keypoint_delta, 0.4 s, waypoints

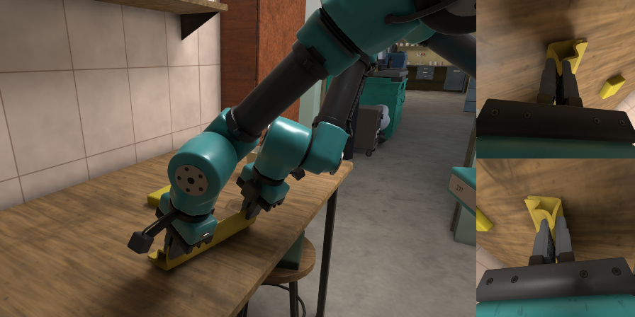R 29 327 640, -31 91 27, 67 41 -62, 5. L -109 328 499, -30 91 28, -66 -41 63, 6. Camera 382, 0 31 95, 100 0 0

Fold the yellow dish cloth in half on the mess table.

R522524481483489517522512481 L522523477479487518516511483
